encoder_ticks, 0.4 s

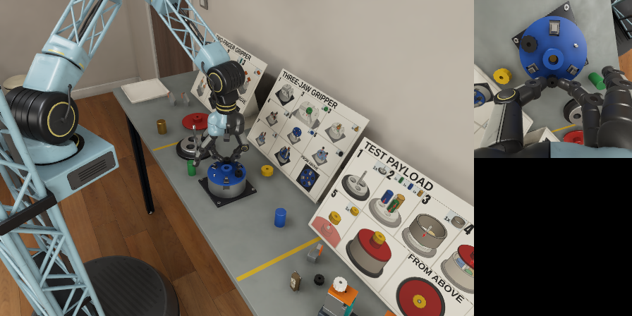R joints -19 51 -72 128 65 55 137, 453 -297 90, -1 0 -100, -61 79 1, 17, tips 0 -22 175, 30 98 175, 0 18 177, -30 97 176. Torso joints 537. Camera -240 -891 784, 62 49 -61, 62 -78 0
1833,2630,1230,3509,2787,2671,3609,17,0,-22,175,30,98,175,0,18,177,-30,97,176,537

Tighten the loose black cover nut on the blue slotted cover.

1828,2634,1222,3515,2796,2672,3653,2,0,-11,171,30,96,176,0,1,170,-30,95,176,537
